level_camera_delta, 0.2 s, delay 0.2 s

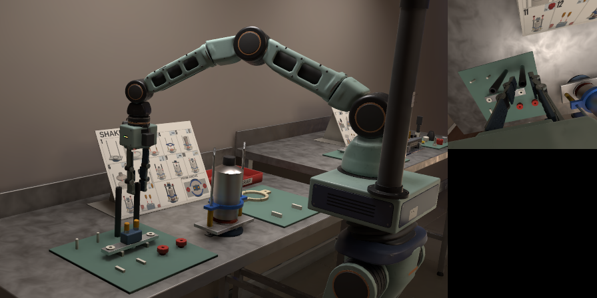R -224 478 1553, 1 100 0, 64 0 77, 34. Base. Camera 619, 1 22 98, 100 -7 0

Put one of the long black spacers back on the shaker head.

R500502500500500500475 B500500500
